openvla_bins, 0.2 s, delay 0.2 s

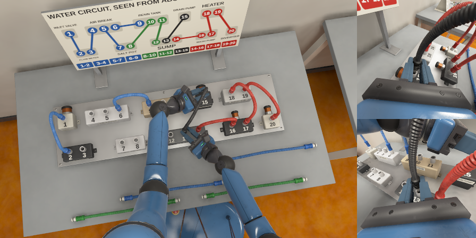R 31 52 1260, -64 -55 54, 71 -69 14, 20. L 104 -108 1265, 79 -35 51, 49 85 -18, 20. Base. Camera 1361, 0 -21 -98

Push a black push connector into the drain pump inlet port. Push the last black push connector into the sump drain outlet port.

128 129 129 128 128 128 0 129 128 130 128 128 128 0 128 128 128
